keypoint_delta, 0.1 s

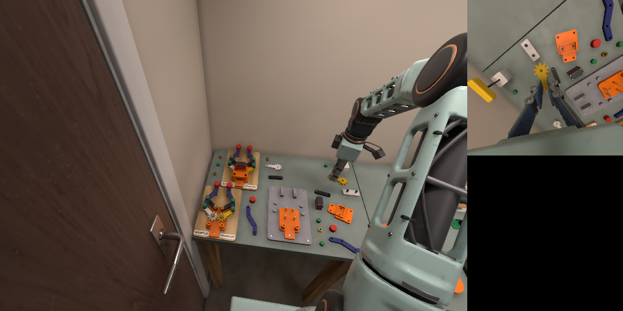R 370 644 512, 0 100 0, -48 0 -88, 13. Base. Camera 1537, 0 73 69, 100 0 0

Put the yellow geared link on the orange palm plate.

R489500490502499494499499507 B500500500
